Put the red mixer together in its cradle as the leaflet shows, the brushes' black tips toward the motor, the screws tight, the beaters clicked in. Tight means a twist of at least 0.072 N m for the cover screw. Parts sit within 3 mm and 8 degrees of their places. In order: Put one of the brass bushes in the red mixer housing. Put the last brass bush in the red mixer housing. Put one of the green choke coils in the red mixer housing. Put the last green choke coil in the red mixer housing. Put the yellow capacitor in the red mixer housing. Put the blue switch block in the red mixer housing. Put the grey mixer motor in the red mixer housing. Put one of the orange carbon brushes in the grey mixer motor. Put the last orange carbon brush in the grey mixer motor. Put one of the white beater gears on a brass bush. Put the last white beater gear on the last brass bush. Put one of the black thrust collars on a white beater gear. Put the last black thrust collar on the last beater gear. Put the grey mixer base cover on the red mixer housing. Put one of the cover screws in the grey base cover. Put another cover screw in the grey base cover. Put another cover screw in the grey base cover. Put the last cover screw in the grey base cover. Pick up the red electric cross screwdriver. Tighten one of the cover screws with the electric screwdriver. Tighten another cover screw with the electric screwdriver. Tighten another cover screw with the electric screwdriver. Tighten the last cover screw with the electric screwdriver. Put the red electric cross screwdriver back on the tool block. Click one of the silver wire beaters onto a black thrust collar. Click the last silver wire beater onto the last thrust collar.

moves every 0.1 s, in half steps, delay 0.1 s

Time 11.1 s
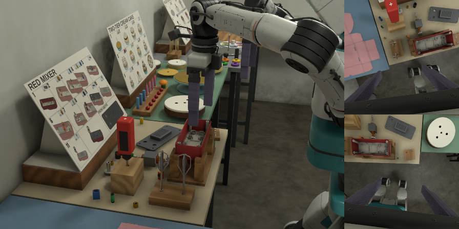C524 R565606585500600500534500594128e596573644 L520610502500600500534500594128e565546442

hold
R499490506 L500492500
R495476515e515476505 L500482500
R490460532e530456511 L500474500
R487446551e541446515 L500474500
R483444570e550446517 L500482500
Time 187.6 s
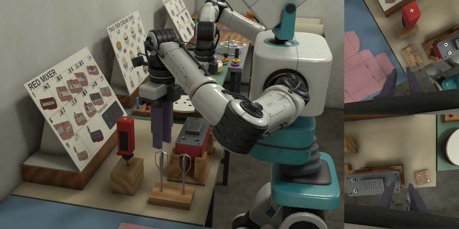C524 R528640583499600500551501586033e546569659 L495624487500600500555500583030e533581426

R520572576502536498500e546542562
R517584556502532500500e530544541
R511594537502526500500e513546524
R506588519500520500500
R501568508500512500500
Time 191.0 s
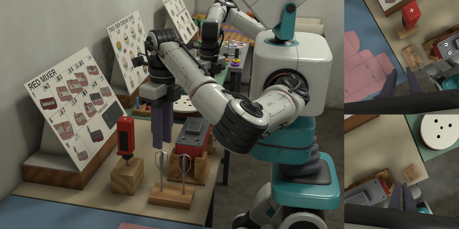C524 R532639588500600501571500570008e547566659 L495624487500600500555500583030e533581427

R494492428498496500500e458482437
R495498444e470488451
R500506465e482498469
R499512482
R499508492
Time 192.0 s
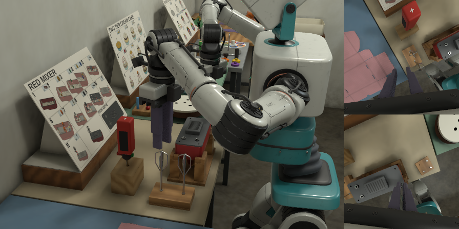C524 R531639572500600500569500573008e539563647 L495624487500600500555500583030e533581427

R504502497
R505506495
R504510497
R502512500
R502510500
R500510500
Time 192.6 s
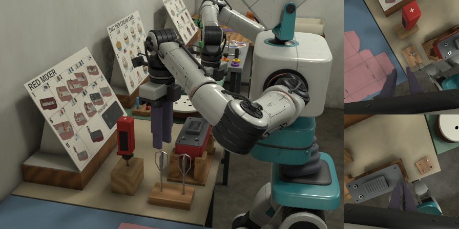C524 R532641572500600500569500573008e538564646 L495624487500600500555500583030e533581427

R500510500
R500512500
R500512500
R500510500
R500510500
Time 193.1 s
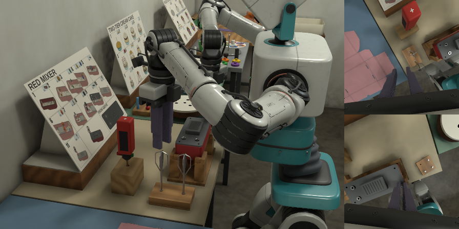C524 R532644572500600500569500573008e537565646 L495624487500600500555500583030e533581427

R500510500
hold
hold
hold
R500500500500500500515
R500500500500500500506
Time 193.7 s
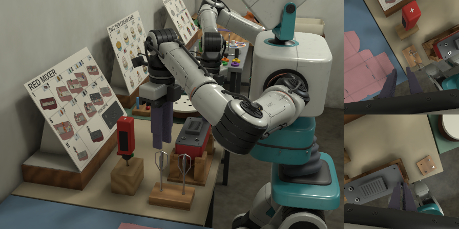C524 R532645572500600500569500573008e537566646 L495624487500600500555500583030e533581427

hold
hold
R500492500
R500478502
R505470513500502498500
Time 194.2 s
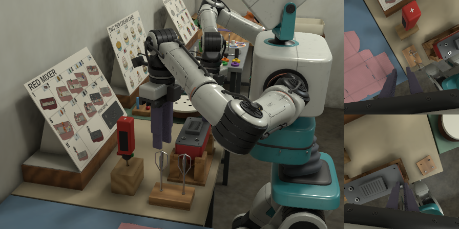C524 R532645572500600500569500573014e537566646 L495624487500600500555500583030e533581427

R512474532
R520484553497504496504
R528492570493506493500e558516583
R531506578490506492510e570528589
R530526572492506489500e566540579
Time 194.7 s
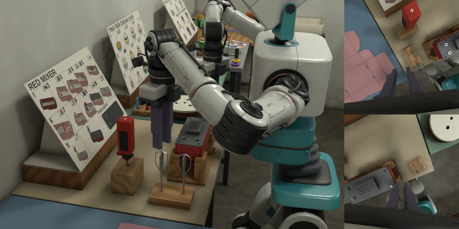C524 R536639582503600497571500570014e546566658 L495624487500600500555500583030e533581426

R526550560492508489513e559550564
R521570549492508489500
R517584535492508491500
R510590521493506493500
R506582509495504495500
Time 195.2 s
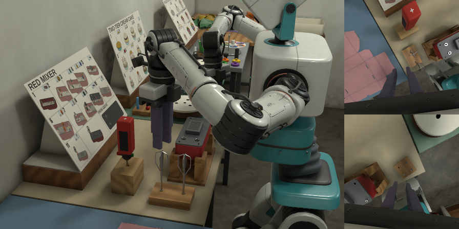C524 R543657598512598486576500565027e563584677 L495624487500600500555500583030e533581426

R503562504
R500538502498502500500
hold
R500502500500500500500
hold
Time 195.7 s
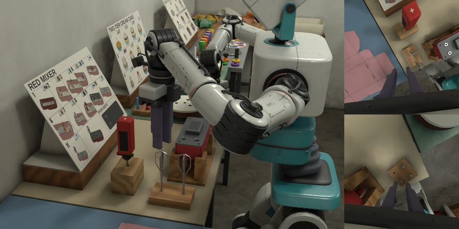C524 R543668599513598484577500564027e563589678 L495624487500600500555500583030e533581426

hold
hold
R500510500
R500520500
R500522500e495504497
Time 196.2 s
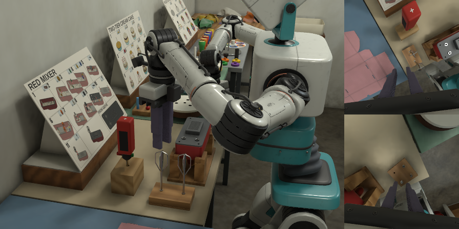C524 R543669599513598484577500564027e563590678 L495624487500600500555500583030e533581427

R500520500
hold
hold
R500500502
R500500502500500500473
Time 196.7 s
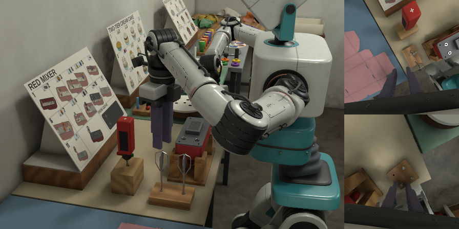C524 R543673599513598484577500564027e562591677 L495624487500600500555500583030e533581427

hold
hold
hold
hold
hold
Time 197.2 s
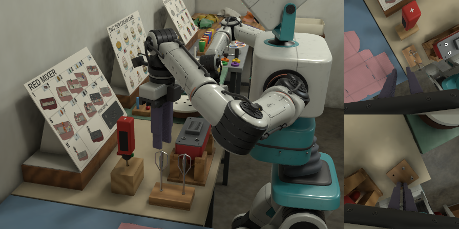C524 R543673599513598484577500564008e562591677 L495624487500600500555500583030e533581427

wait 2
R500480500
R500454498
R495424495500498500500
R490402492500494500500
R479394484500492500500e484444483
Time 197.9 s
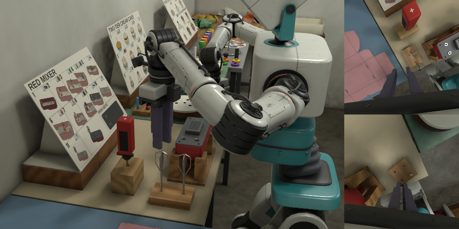C524 R543661598513598484576500565009e563584677 L495624487500600500555500583030e533581427

R467398474500492498500e470442473
R450414461500492498500
R438436451500492500500
R426462441500492500500
R419484438500494500500
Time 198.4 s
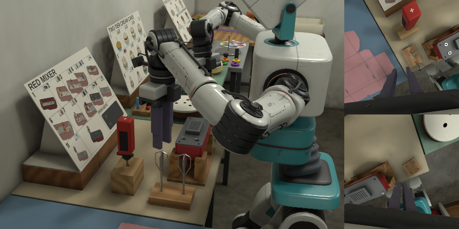C524 R532639590515598485572500570008e554574669 L495624487500600500555500583030e533581427

R431496446
R447500459498498502500
R467506476
R481512487
R491510494
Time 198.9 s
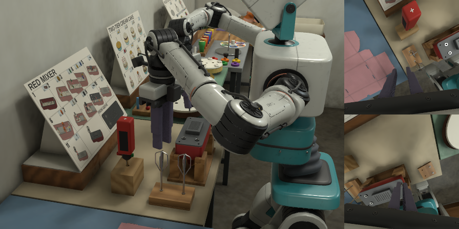C524 R516637577515598486569500572008e540573654 L495624487500600500555500583030e533581427

hold
hold
hold
R502500500
R505500495500498500500
R509502492e499492496
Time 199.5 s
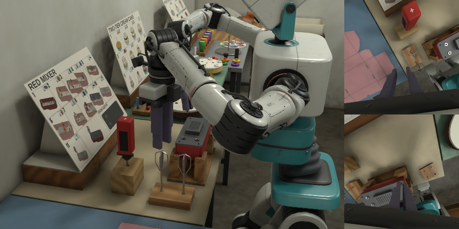C524 R516638577515598485569500572008e539573654 L495624487500600500555500583030e533581427

R509502492
R509502492
R509502492
R505506495
R502508498
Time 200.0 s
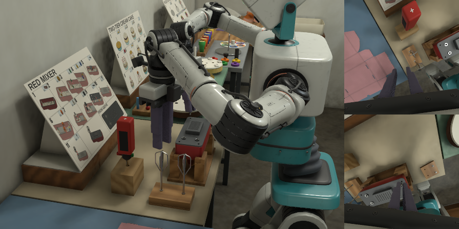C524 R518639575515598486569500573008e539572653 L495624487500600500555500583030e533581426

R502510500
R500510500
R500512500
R500512500
R500510500
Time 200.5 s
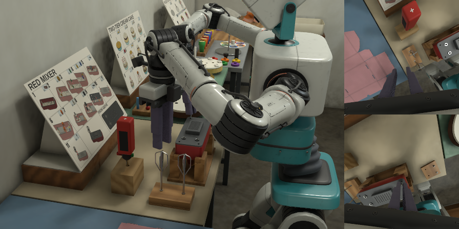C524 R518641575515598486569500573008e538574653 L495624487500600500555500583030e533581426

R500510500
R500512500
R500508500
hold
hold
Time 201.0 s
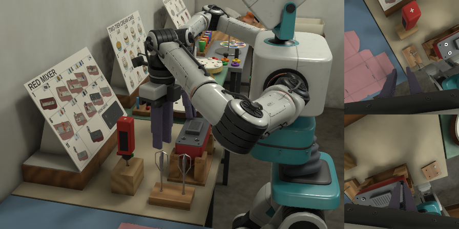C524 R518644574515598486569500573008e538575653 L495624487500600500555500583030e533581426

R500500500500500500515
R500500500500500500506
hold
hold
hold
hold
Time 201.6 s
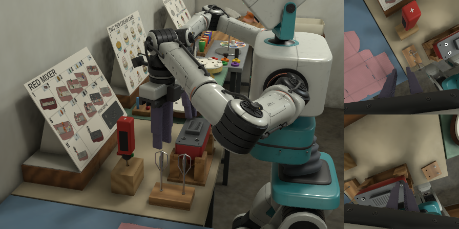C524 R518644574515598486569500573014e538575653 L495624487500600500555500583030e533581426

R500494502
R501480508
R510472522502502502500
R520476543505502503500
R531488565505504505505
R539496588507506507500e568494567
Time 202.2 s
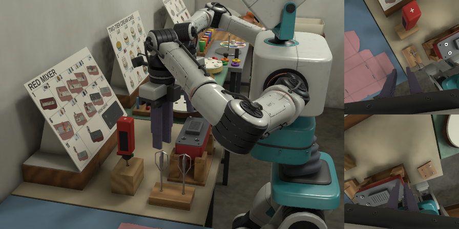C524 R521639581513598487570500572014e545573660 L495624487500600500555500583030e533581426

R543510596509506506511e576500569
R539528588510506508500e572512560
R533552575510508508500
R526572562512508508500
R521586547511506506500
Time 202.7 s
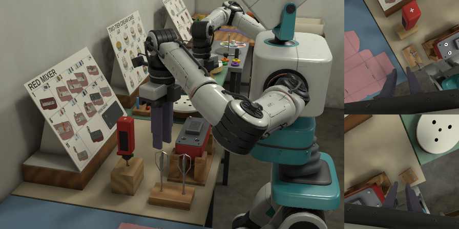C524 R530645602505600493574501567025e561575674 L495624487500600500555500583030e533581427

R512592530509506504500
R505584515505504505505
R501562506503502504500e494522501
R502536502
R500514500
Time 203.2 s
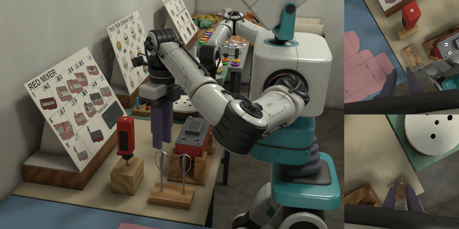C524 R533667610500600500577500564025e563585678 L495624487500600500555500583030e533581427

R500504500500500500505
R500500500500500500497
R500500500
hold
hold
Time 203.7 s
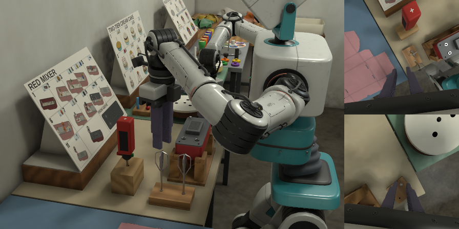C524 R533669610500600500577500564027e563586677 L495624487500600500555500583030e533581427

hold
R500508500
R500518498
R500520498
R500516500
R500510502
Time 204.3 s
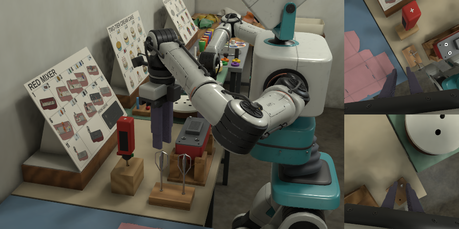C524 R533673610500600500577500564027e562588677 L495624487500600500555500583030e533581427

hold
hold
R500500500500500500473
hold
hold
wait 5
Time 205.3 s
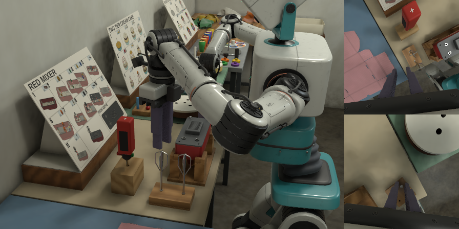C524 R533673610500600500577500564009e562588677 L495624487500600500555500583030e533581427

hold
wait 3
R500480500
R500458500500502500500
R500432498502508500500
R497414493502512500500e504454497
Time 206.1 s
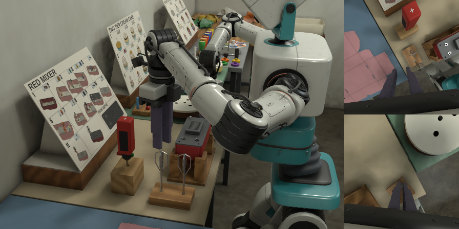C524 R533667610500600500578500563008e563584677 L495624487500600500555500583030e533581427

R492410481500516500500e493448485
R489414465500522500500
R481422443500526498500
R473430424500530498500
R468442408500534500500e431446424
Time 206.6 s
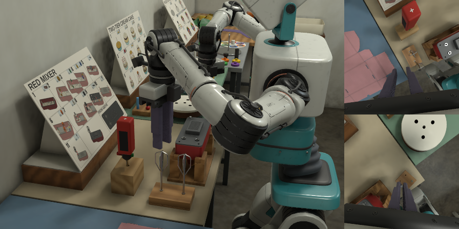C524 R531646602500600500587500549008e558573672 L495624487500600500555500583030e533581427

R467454402498536500500e435450413
R465468399498536500500e440458410
R464478395498538502500
R463488393498538502500
R463494393498536502500
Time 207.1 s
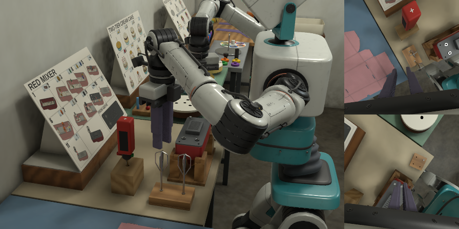C524 R522634576500600501599499517008e541560647 L495624487500600500555500583030e533581427

R462498393498532502500
R462502393498530502500
R464504395498528502500e479498398
R465504403498524502500e488502403
R471508420498516502500e491510422
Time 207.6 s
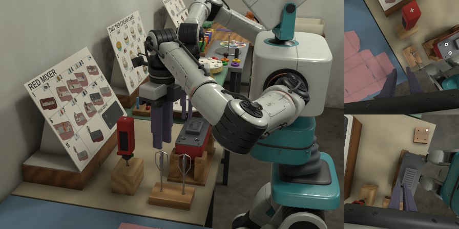C524 R512634544501600501599500484008e531559612 L495624487500600500555500583030e533581427

R477512443498510502500e494514444
R486522468496506503500e495512472
R493528487
R496520499
R498506502500500500500
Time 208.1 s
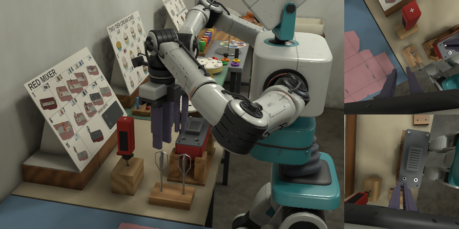C524 R508639533499600500597501477008e529562604 L495624487500600500555500583030e533581427

R500500502
hold
hold
R499502496
R499506492
R499510494
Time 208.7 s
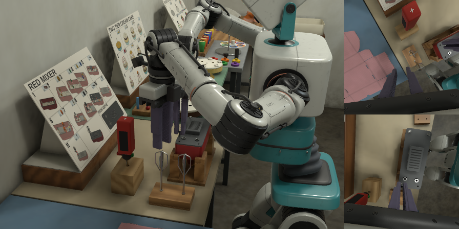C524 R507639533500600500597500477008e529562604 L495624487500600500555500583030e533581427

R500512498
R500512500
R500510500
R500510500
R500510500
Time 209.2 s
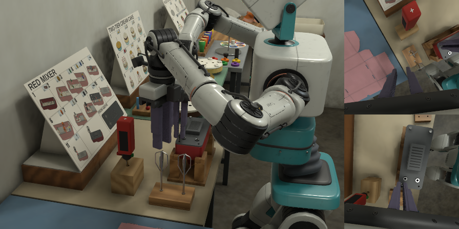C524 R507642532500600500597500477008e529563603 L495624487500600500555500583030e533581427

R500512500
R500512500
R500510500
R500508500
hold
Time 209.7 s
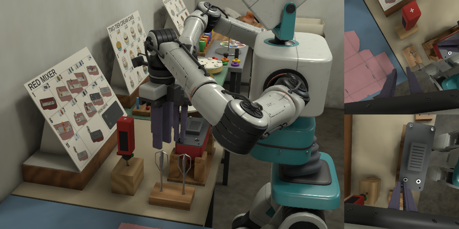C524 R507645532500600500597501477008e528565603 L495624487500600500555500583030e533581427

hold
hold
R500498500500500498515
R500498500500500498506
R500498500500500500500
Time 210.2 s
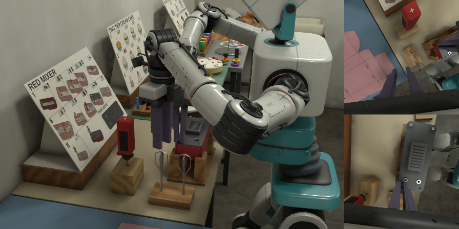C524 R507645532500600500597500477008e528565603 L495624487500600500555500583030e533581427

hold
hold
hold
R500496502
R503478504
